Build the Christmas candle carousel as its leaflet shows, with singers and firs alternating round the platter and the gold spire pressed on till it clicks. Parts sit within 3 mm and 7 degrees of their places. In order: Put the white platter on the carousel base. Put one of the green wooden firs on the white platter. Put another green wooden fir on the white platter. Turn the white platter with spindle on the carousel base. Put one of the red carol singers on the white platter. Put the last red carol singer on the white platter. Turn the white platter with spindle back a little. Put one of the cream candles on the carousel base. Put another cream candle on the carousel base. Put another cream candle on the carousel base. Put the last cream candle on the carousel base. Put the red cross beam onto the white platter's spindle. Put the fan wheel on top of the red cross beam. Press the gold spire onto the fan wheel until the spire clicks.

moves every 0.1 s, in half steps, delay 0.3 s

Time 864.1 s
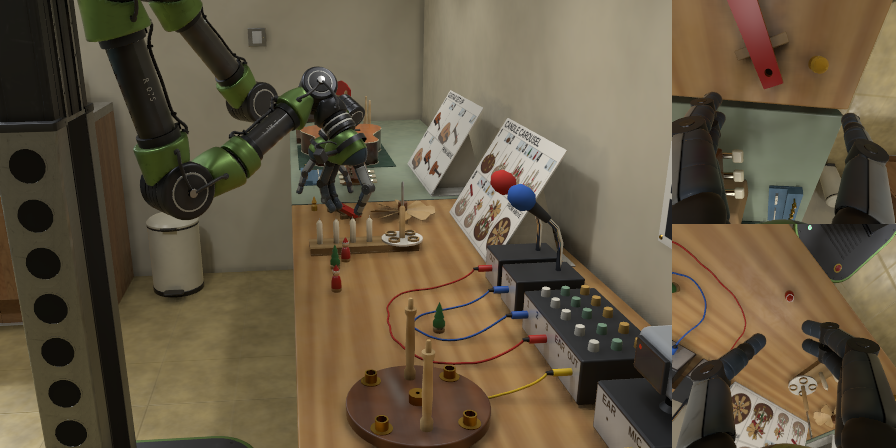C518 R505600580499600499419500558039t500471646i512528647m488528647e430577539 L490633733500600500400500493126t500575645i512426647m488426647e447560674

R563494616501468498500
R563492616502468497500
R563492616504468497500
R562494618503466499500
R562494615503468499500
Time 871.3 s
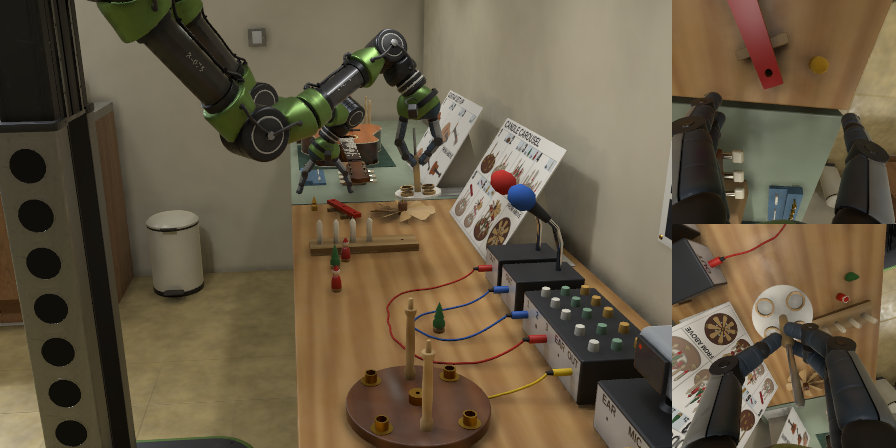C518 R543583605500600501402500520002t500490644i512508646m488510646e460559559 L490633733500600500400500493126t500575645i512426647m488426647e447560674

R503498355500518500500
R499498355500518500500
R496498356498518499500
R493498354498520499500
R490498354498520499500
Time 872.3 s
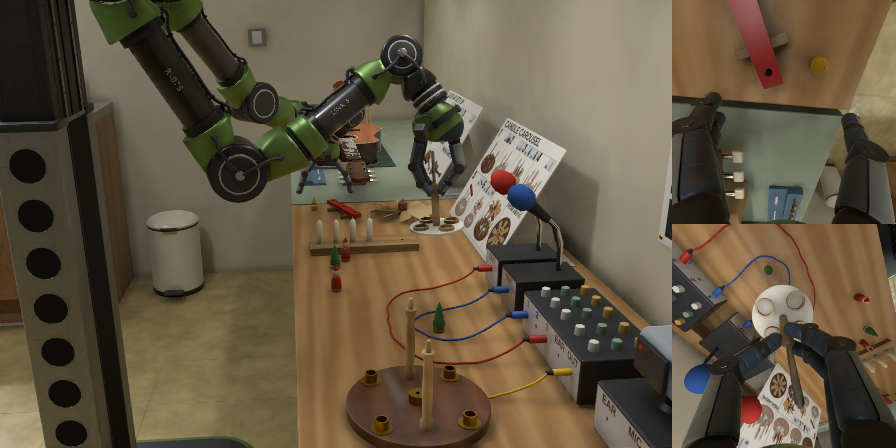C518 R544583545501600501410500544002t500490644i512508646m488510646e454570534 L490633733500600500400500493126t500575645i512426647m488426647e447560674

R470498357498518499500m500491496
R470496357498518499500
R467496358497520501500
R466498360499520502500
R465500361500518500500
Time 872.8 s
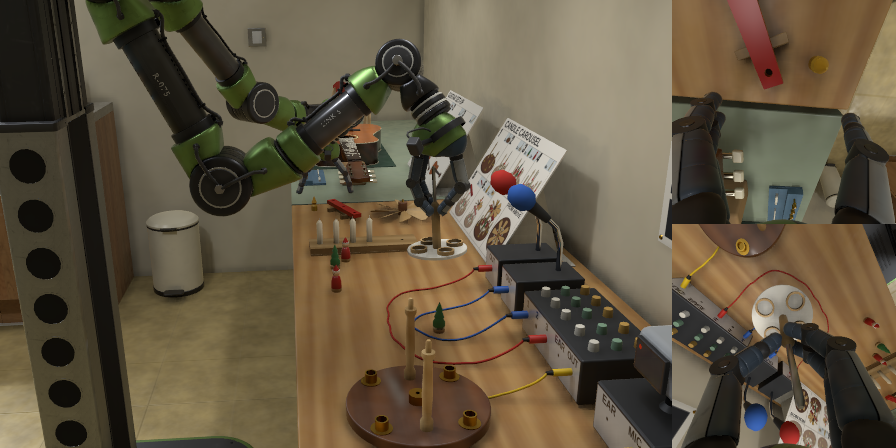C518 R539583516500600501417500555002t500490644i512508646m488510646e451572524 L490633733500600500400500493126t500575645i512426647m488426647e447560674

R463500362500518500500
R462500364498518499500
R463500374498516499500
R467500387498514499500
R475504415500510500500
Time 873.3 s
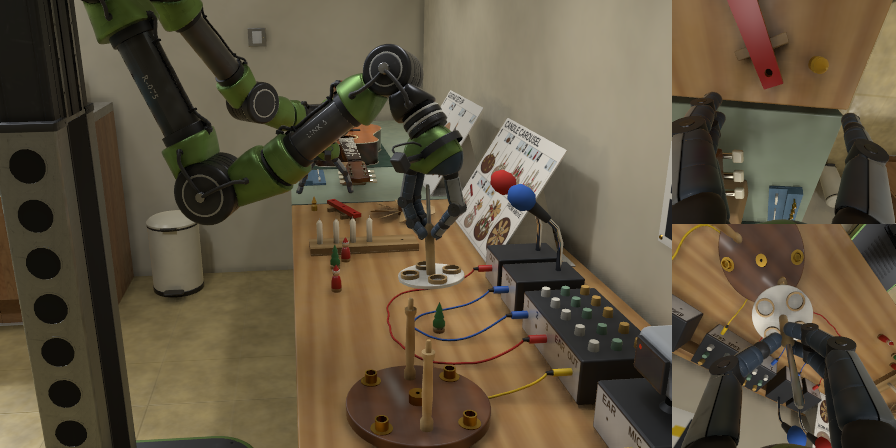C518 R533583487500600501425499566002t500490644i512508646m488510646e448573515 L490633732500600500400500493126t500575645i512426647m488426647e447560674

R483508440500508500500
R491506467
R494504485
hold
hold
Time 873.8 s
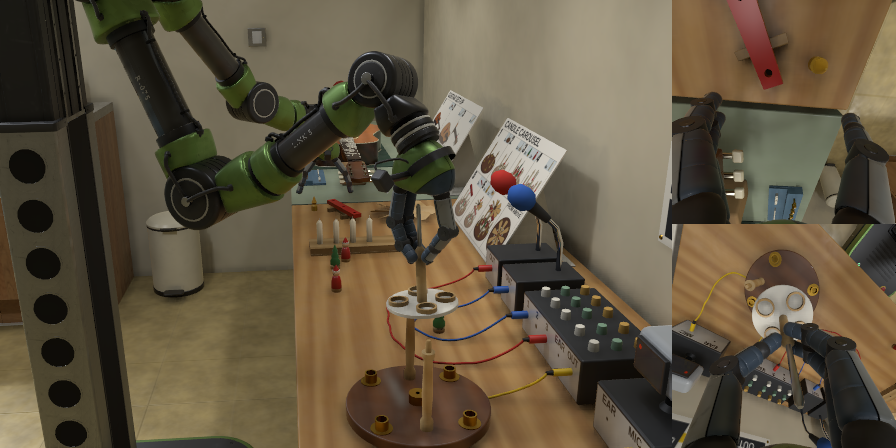C518 R527584466500600501431500573002t500490644i512508646m488510646e447572508 L490632732500600500400500493126t500575645i512426647m488426647e447560674

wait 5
R497500501
hold
hold
hold
R501508498504500505500
R502518497509498509500
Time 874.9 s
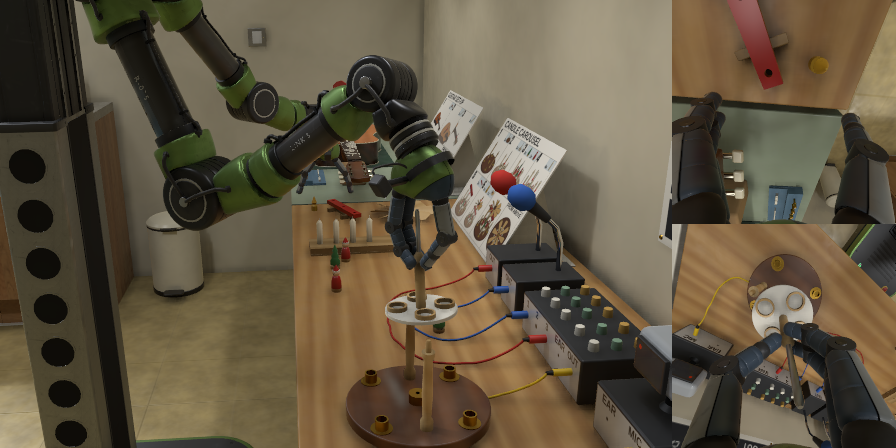C518 R527585465500600500432500573002t500490644i512508646m488510646e446572508 L490633732500600500400500493126t500575645i512426647m488426647e447560674

R502538497509498509500
R502556497508498507500
R501576498
R498588499
R497596498500500500500
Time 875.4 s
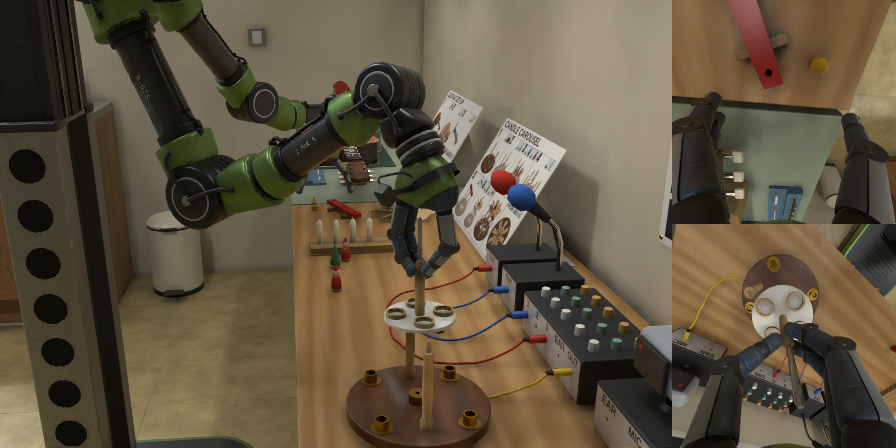C518 R527589464496600504432494573002t500490644i512508646m488510646e448572507 L490633732500600500400500493126t500575645i512426647m488426647e447560674

R497594498
R498580499
R498562499
R498536499
hold
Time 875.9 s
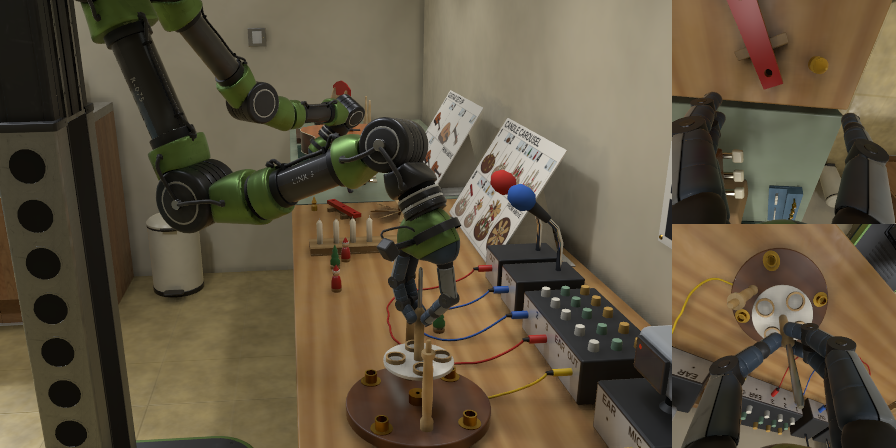C518 R527607464494600506432492573002t500490644i512508646m488510646e443574509 L490633732500600500400500493126t500575645i512426647m488426647e447560674

hold
hold
hold
hold
hold
R497502501
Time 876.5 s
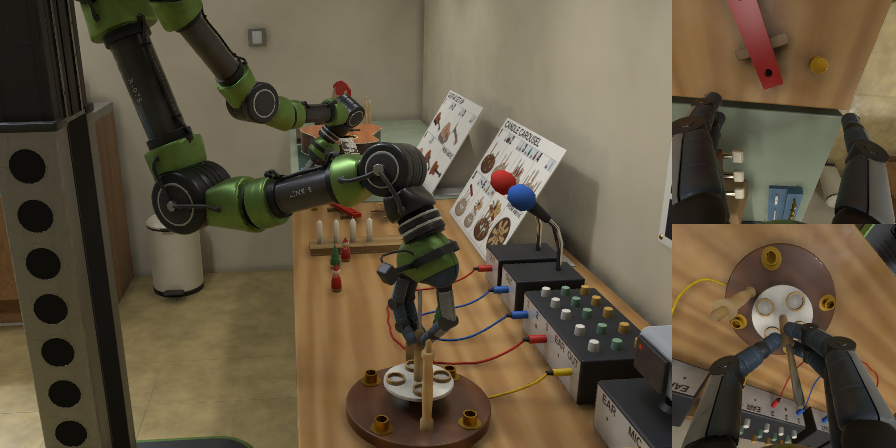C518 R527613464495600505432493573002t500490644i512508646m488510646e441574510 L490633732500600500400500493126t500575645i512426647m488426647e447560674

R497506501
R497510501503498499500
R497512501
R498512499
R497512498500500500500
R497512498
R498514499
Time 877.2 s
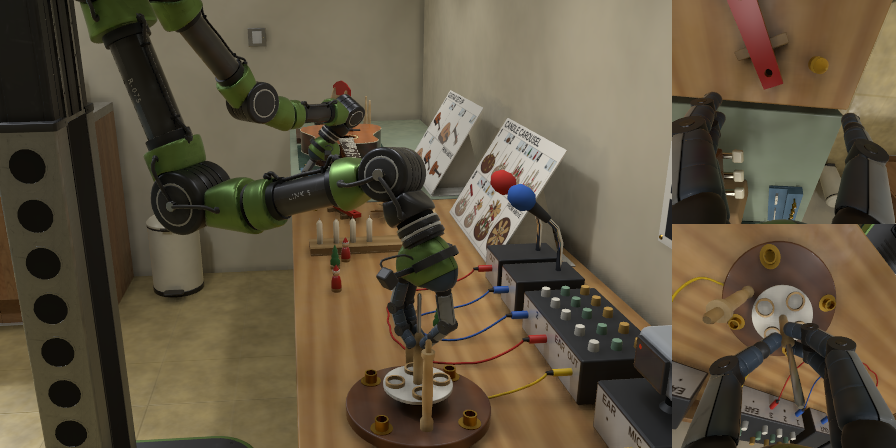C518 R527615464495600506431492572002t500490644i512508646m488510646e441575510 L490633732500600500400500493126t500575645i512426647m488426647e447560674

R498512499
hold
hold
hold
hold
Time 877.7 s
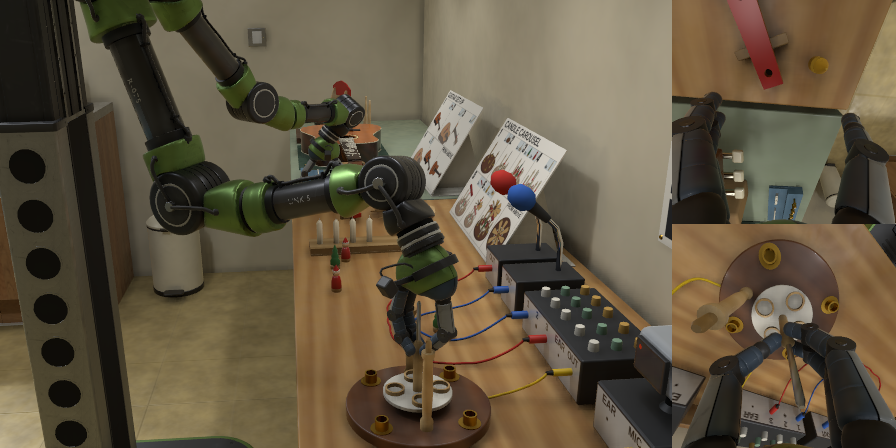C518 R527618464495600506431492572002t500490644i512508646m488510646e441575510 L490633732500600500400500493126t500575645i512426647m488426647e447560674

R498500499
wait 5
Rt500506498i500496499
Rt500502499i500498499m500496498
Rt500499500i500501500m500501500
Rt500498500i500502500m500502500
Rt500497500i500503500m500503500
Rt500496500i500505500m500504500
Rt500494500i500509500m500506500
Rm500506500
Rt500497501i500505501
Rt500498501m500502501
R498496499
R498484499
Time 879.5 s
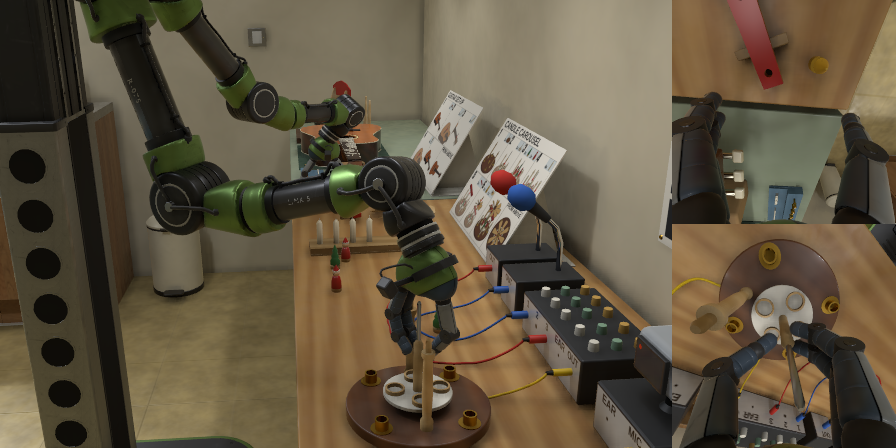C518 R527618464495600506431492572016t500483645i512516646m488516646e440575510 L490633732500600500400500493126t500575645i512426647m488426647e447560674

R498464499m500499500
R498438499
R497414498
R498398499
R499390502t500499500m500500499
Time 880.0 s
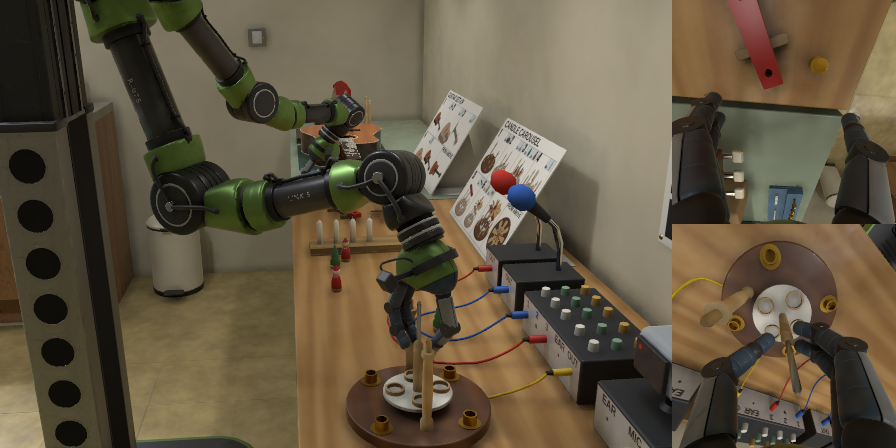C518 R527615464495600506431492572020t500481646i512518647m488518647e441575510 L490633732500600500400500493126t500575645i512426647m488426647e447560674

R504394518496498503500
R509404537495498504500t500499500i500501500m500501500
R516426566489494508500t500499500
R524450592485492510500t500498500i500502500m500502500
R529474615481492513500t500499500
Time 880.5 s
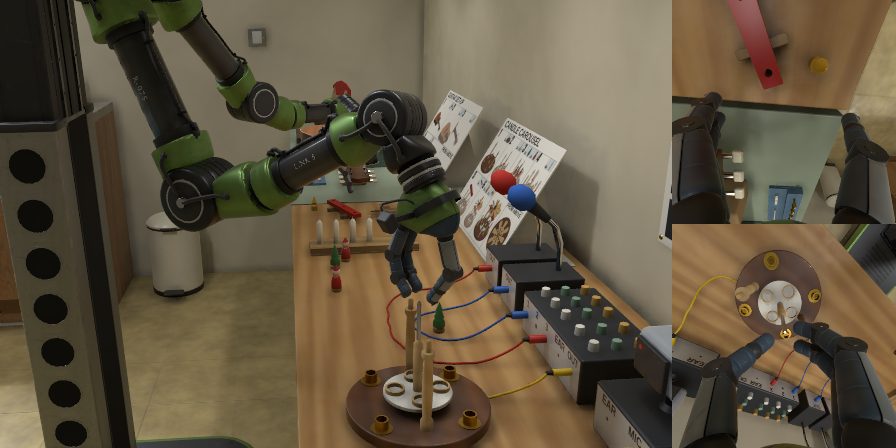C518 R527594466495600505431493572021t500480646i512518647m488518646e445573508 L490632732500600500400500493126t500575645i512426647m488426647e447560674

R533488629479492513500t500498500i500502500m500502500
R535494634478490515500t500499500
R535498634478490515500t500498500i500502500m500502500
R535500634478490515500
R534500631478490515500m500502500
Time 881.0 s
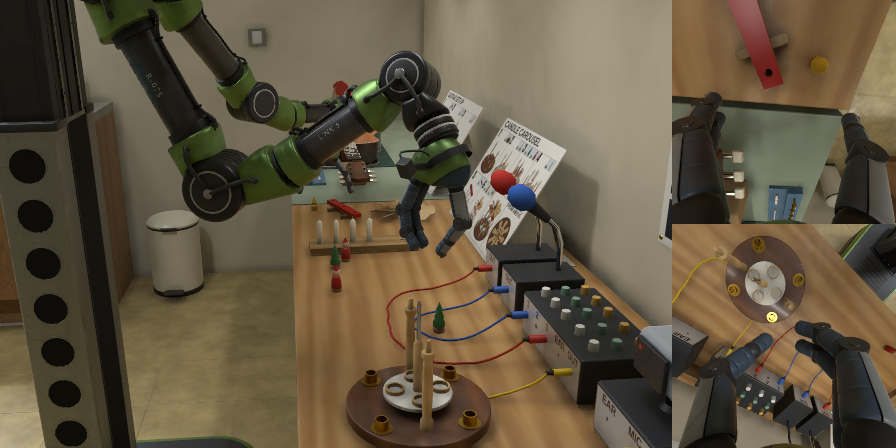C518 R533586486487599492428496569025t500478646i512520647m488520646e452571515 L490633732500600500400500493126t500575645i512426647m488426647e447560674

R534504631479490513500t500499500i500501500
R532510626479490513500t500499500
R528532610482492511500m500501500
R520556587486492508500
R513580555
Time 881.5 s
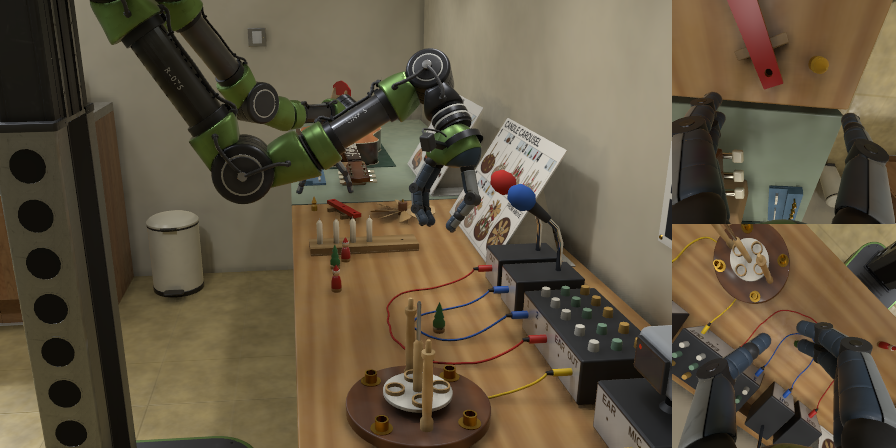C518 R540586511479595477424498564028t500477646i512522647m488522647e459568528 L490633733500600500400500494126t500575645i512426647m488426647e447560674

R505598528496498503500
R501606510
R498612503500500500500
R497608501
R496604500
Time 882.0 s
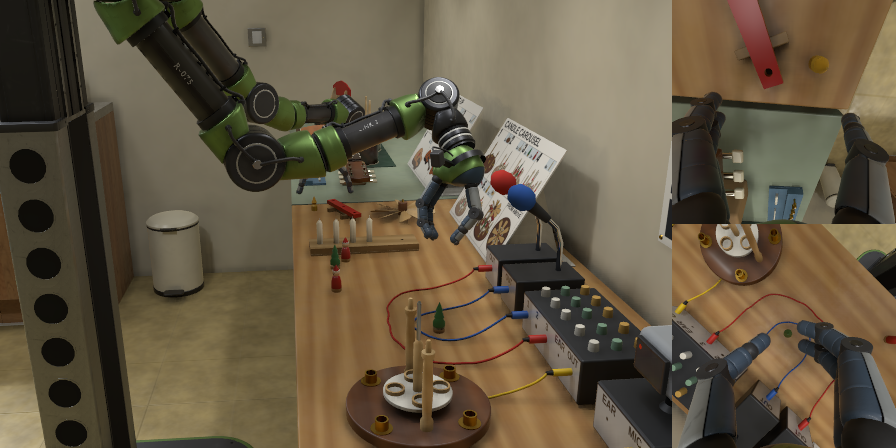C518 R544600528474591467421500561030t500476646i512522647m488523647e462565536 L490633733500600500400500493126t500575645i512426647m488426647e447560674

R497584498
R498564499
R498538499
R498520499
hold
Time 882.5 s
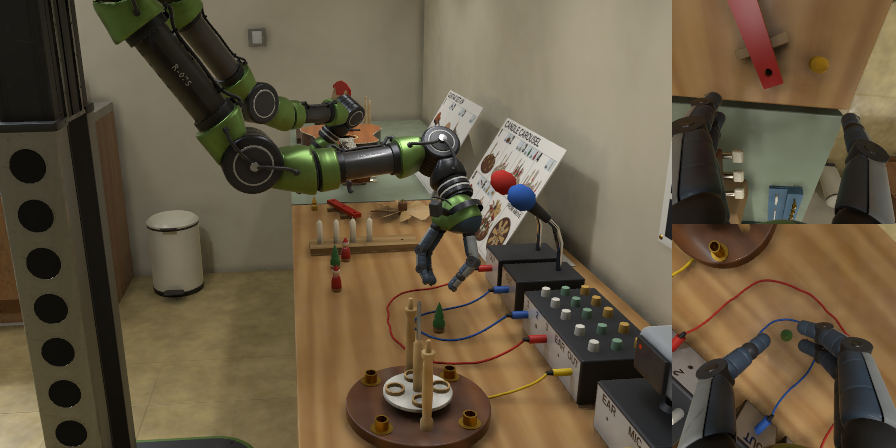C518 R544621528474590466421500561030t500476646i512522647m488523647e461566536 L490633733500600500400500493126t500575645i512426647m488426647e447560674

hold
hold
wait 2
R497516496
R497536496
R497556496
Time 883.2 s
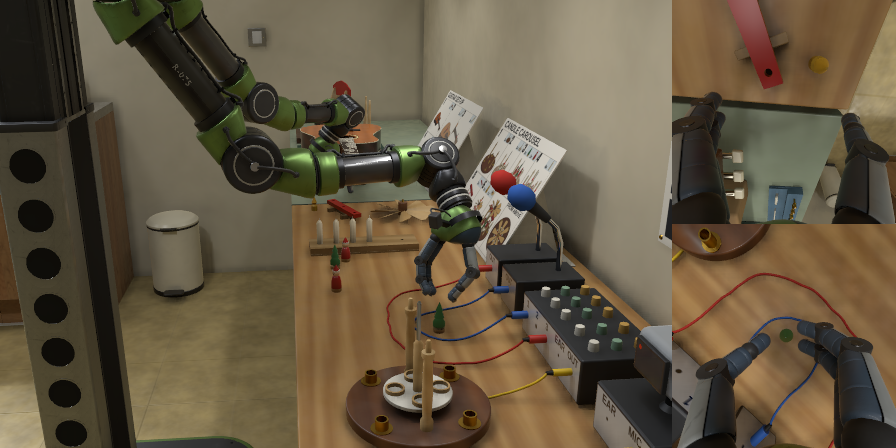C518 R544625528474591467421500561030t500476646i512522647m488523647e461566536 L490633733500600500400500493126t500575645i512426647m488426647e447560674

R500566496t500501500i500499500
R499562497t500504499i500496499m500497499
R499548497t500502500i500498500m500498500
R498528499t500503499i500497499m500497499
Rt500499500i500501500m500499500
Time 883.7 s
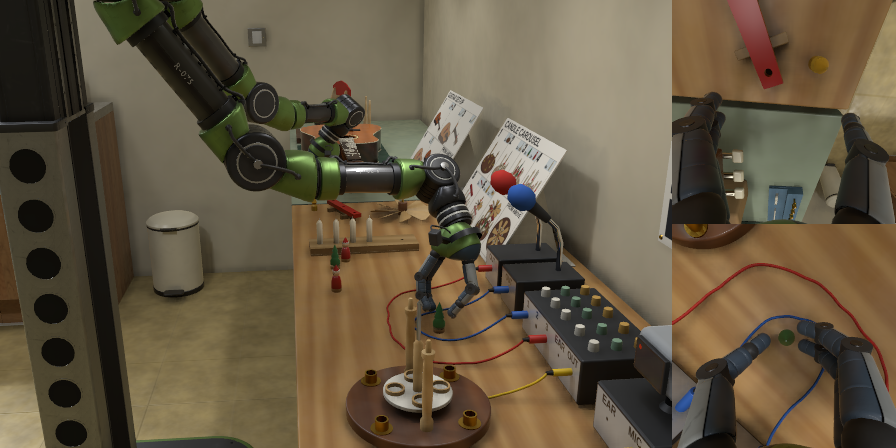C518 R544634528474591467421500561029t500476646i512522647m488523647e462565536 L490633733500600500400500493126t500575645i512426647m488426647e447560674

R497504498i500501500
Rt500503500i500496500m500497500
hold
Rt500504500m500496500
Rt500504500i500496500m500496500
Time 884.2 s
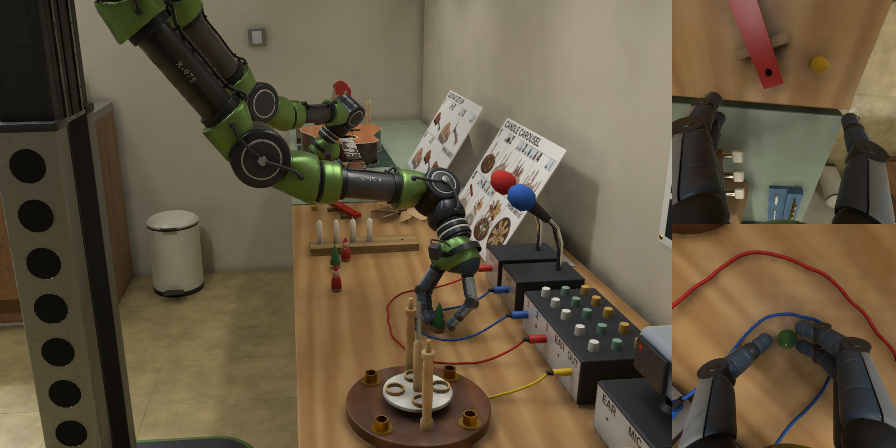C518 R544639528474591467421500561025t500478645i512520646m488520646e464563537 L490633733500600500400500493126t500575645i512426647m488426647e447560674

hold
Rt500501500i500499500m500500499
Rt500504498i500497499m500498499
Rt500507497i500495498m500495498
hold
Rt500504499m500496499
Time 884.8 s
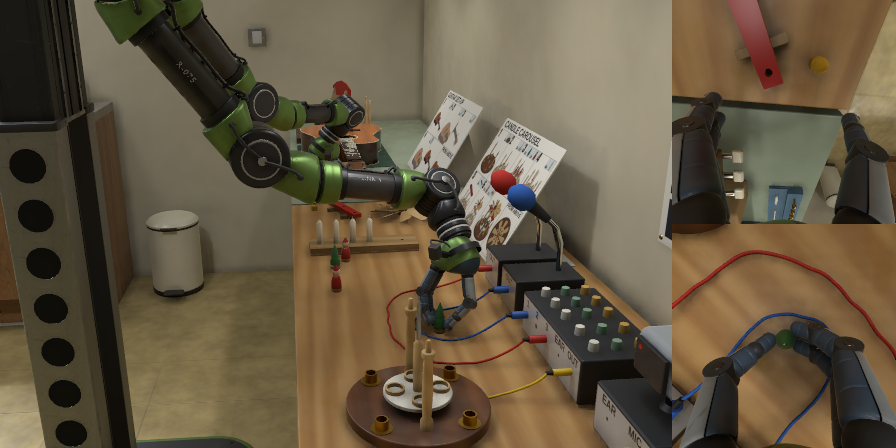C518 R544639528474591467421500561016t500483645i512515647m488517646e464564537 L490633733500600500400500493126t500575645i512426647m488426647e447560674

hold
Ri500496499
hold
hold
R500484496
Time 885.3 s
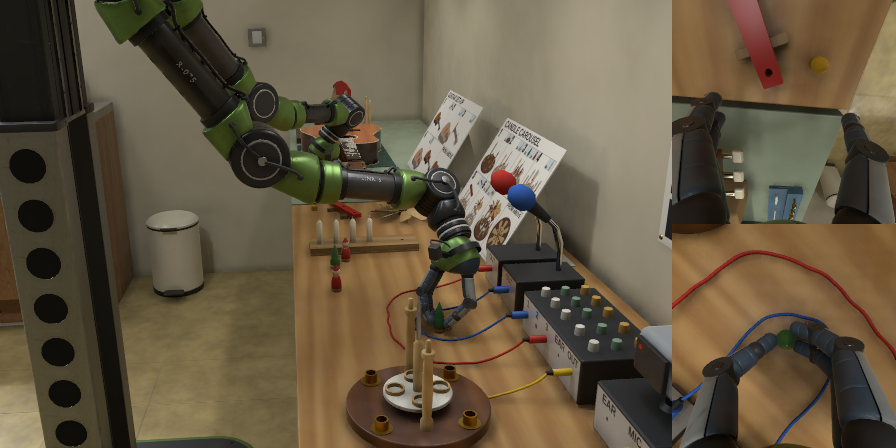C518 R544639528474591467421500561015t500484645i512515646m488516646e464564537 L490633733500600500400500493126t500575645i512426647m488426647e447560674

R502468488500502500500
R510460469500506500500
R517462445500512500500
R528470417500520500500
R534478395500526500500
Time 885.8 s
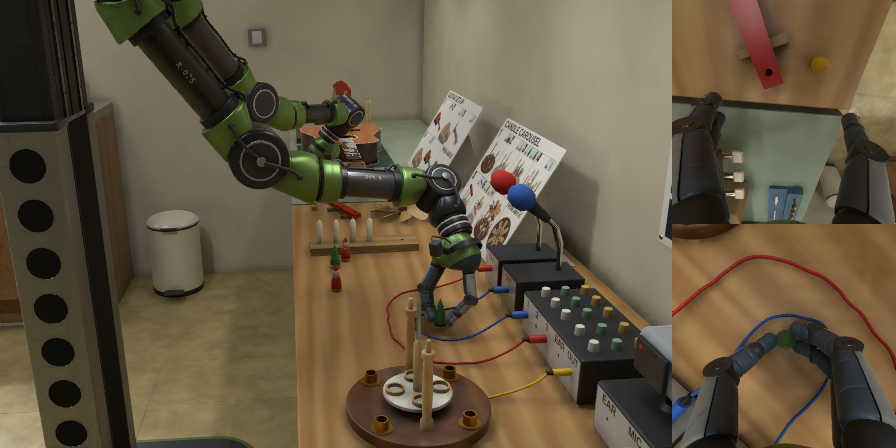C518 R545636527474591467421500561015t500484645i512515646m488516646e464564536 L490633733500600500400500493126t500575645i512426647m488426647e447560674

R533482381500532500500
R523482373500534500500
R508480371498534499500
R492480372498534499500
R472482374500534500500
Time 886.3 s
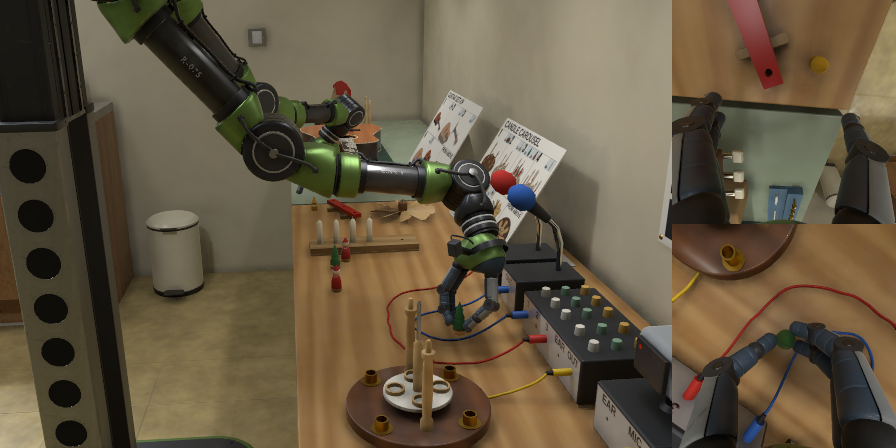C518 R551631509469591472432499573015t500484645i512515646m488516646e471559530 L490633733500600500400500493126t500575645i512426647m488426647e447560674

R459482376500534500500
R445482382500534500500
R437484391498532499500
R436486406498528499500
R442490424500522500500
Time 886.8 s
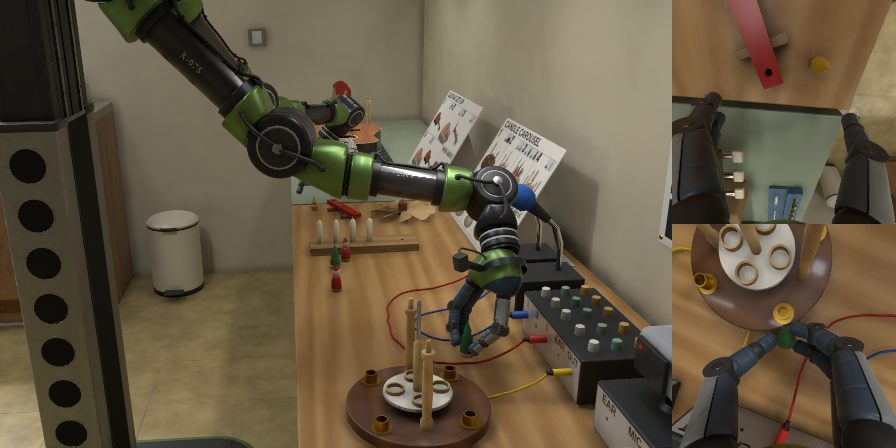C518 R548628483463591480452500588015t500484645i512515646m488516646e477555519 L490633733500600500400500493126t500575645i512426647m488426647e447560674

R457498446500516500500
R471506465
R486508483
R493506492499502502500
hold
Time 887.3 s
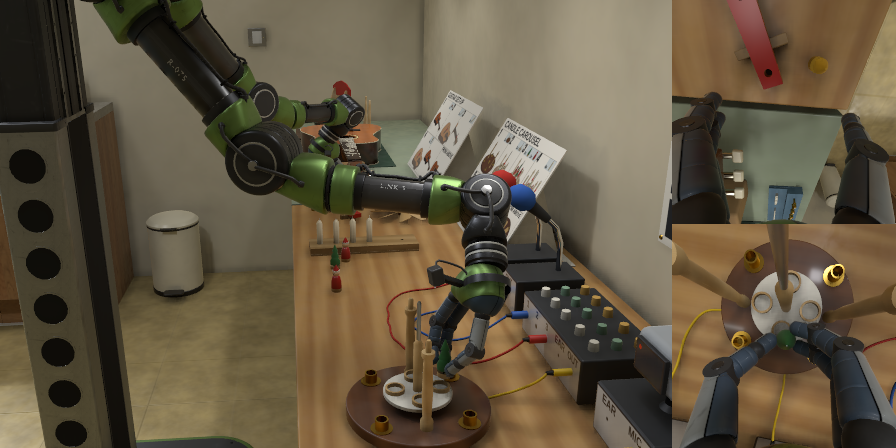C518 R537626467460591487468500595015t500484645i512515646m488516646e470559510 L490632732500600500400500493126t500575645i512426647m488426647e447560674

hold
hold
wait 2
R498500499503500499500
R497502498508500498500
R497506498508500498500
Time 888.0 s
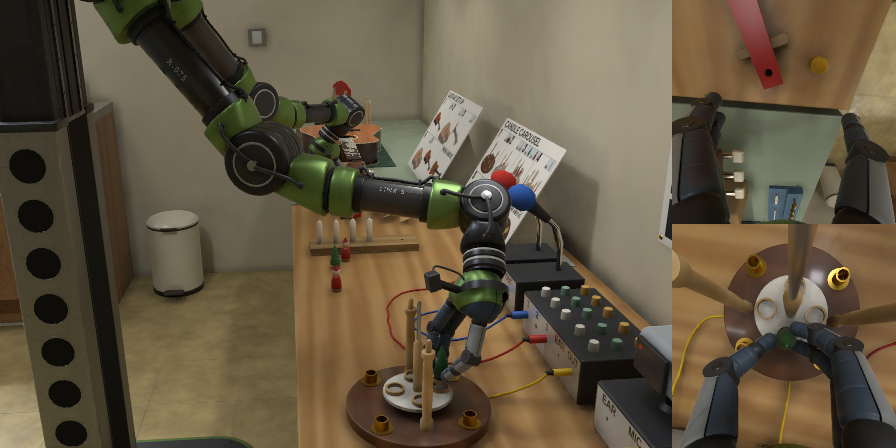C518 R536627465459590487469500595015t500484645i512515646m488516646e470559509 L490633732500600500400500493126t500575645i512426647m488426647e447560674

R495510497508500498500
R497512498
R497512498
R498508499
hold
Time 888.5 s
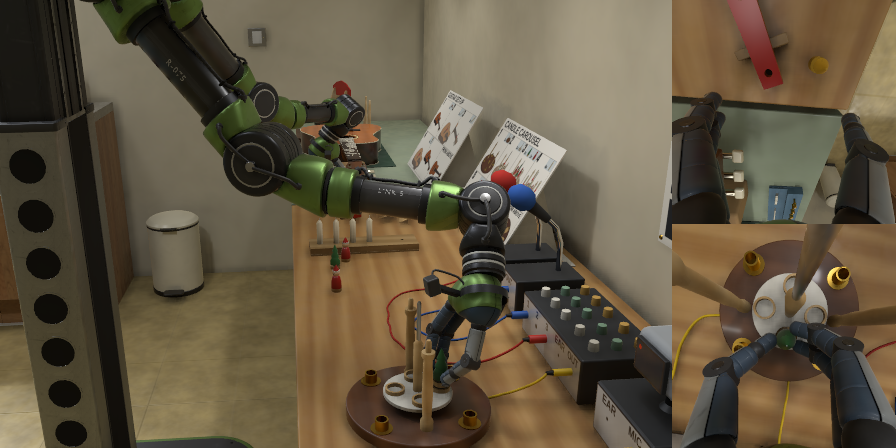C518 R535628465460591491469496595015t500484645i512515646m488516646e470559509 L490633732500600500400500493126t500575645i512426647m488426647e447560674

hold
R497500501
hold
hold
hold
hold
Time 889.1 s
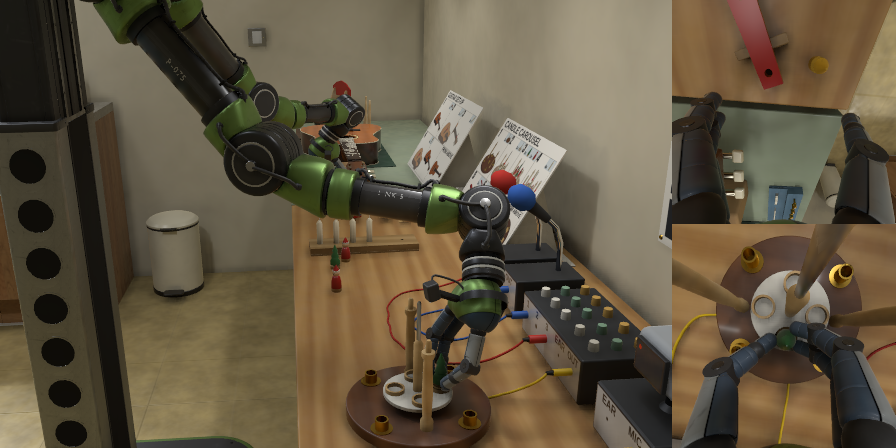C518 R535630465461591491469496595015t500484645i512515646m488516646e470559508 L490633732500600500400500493126t500575645i512426647m488426647e447560674

Rt500502499i500498499m500498499
Rt500500501i500499500m500499500
Rt500498500i500502500m500502500
Rt500497500i500503500m500503500
Ri500504500m500503500
Rt500498500
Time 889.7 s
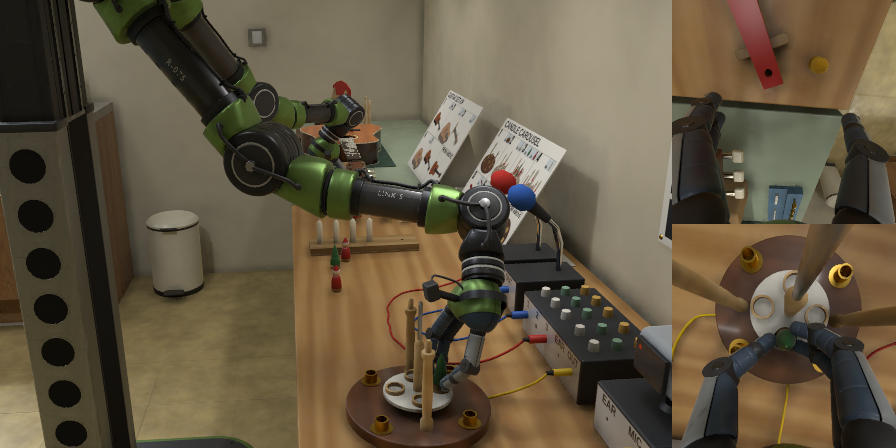C518 R535630465461591491469496595016t500483645i512515646m488517646e470559508 L490633732500600500400500493126t500575645i512426647m488426647e447560674

Rt500498500i500503500
hold
R498488499i500502500
R498470499t500499500m500501500
R499446497
R498420499
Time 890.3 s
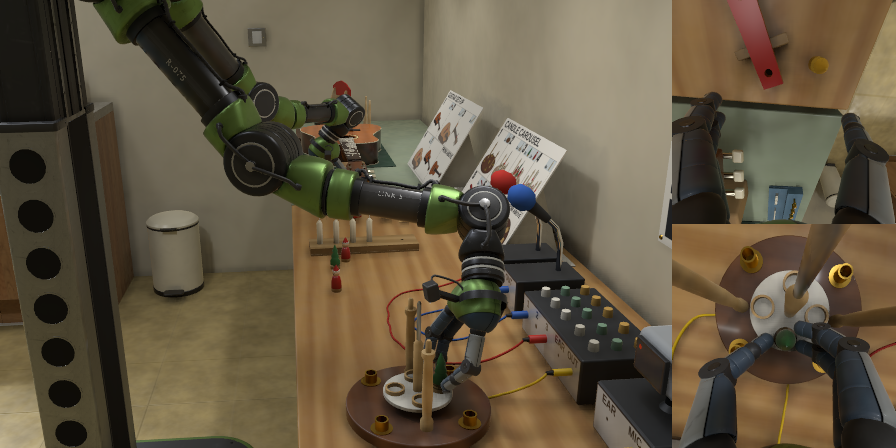C518 R535630465461591491469496595023t500479645i512519646m488520646e470559508 L490633732500600500400500493126t500575645i512426647m488426647e447560674

R496402503
R495392509500498500500
R491398525503494499500
R485412547504488497500
R477436574507480495500t500499500
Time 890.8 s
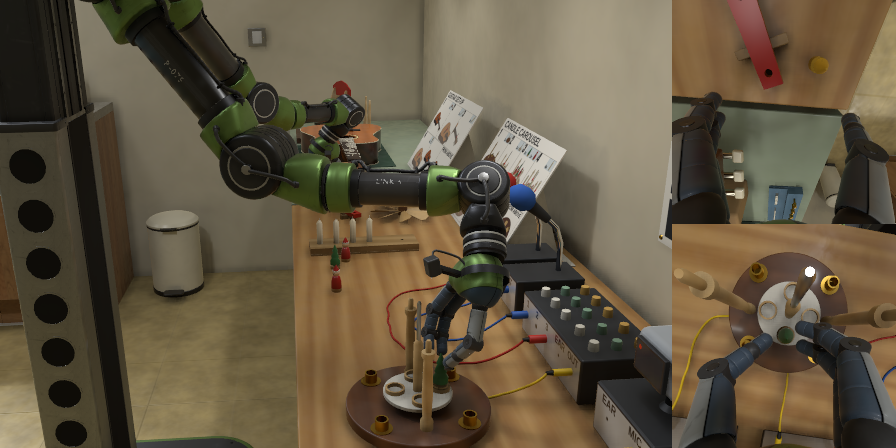C518 R535619465461592491469496595025t500479645i512521647m488520646e468560509 L490633732500600500400500493126t500575645i512426647m488426647e447560674

R468460599510474494500
R462480616513470493500
R459492626514468492500
R459498631515466490500i500501500m500501500
R461498632515466490500
